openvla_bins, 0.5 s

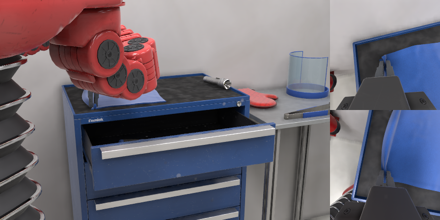R -263 -24 1513, -11 84 53, 91 -14 40, 7. L -338 -99 1756, -8 64 76, 99 -6 15, 7. Camera 1399, -1 -95 -30

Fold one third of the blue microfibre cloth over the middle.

126 120 125 127 127 126 18 126 121 124 128 128 128 19
